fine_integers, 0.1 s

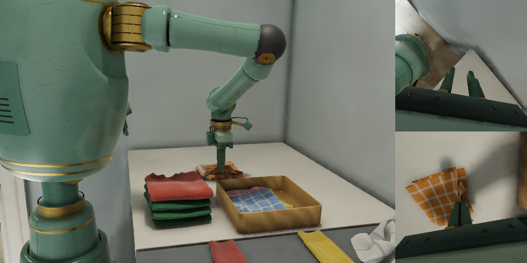R 347 -340 843, 3 -1 -100, -78 -63 -2, 3. L 374 88 887, 30 0 -95, 91 -30 29, 30. Base. Camera -654 -786 1222, 86 46 -24, 47 -88 1
34746,-33991,84321,-28313,13510,-412,252,37442,8799,88702,23663,17409,3723,2977,0,0,0

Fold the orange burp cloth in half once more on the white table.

35087,-33733,85578,-28068,13400,-511,410,37425,8803,88711,23663,17408,3723,2977,1,2,0
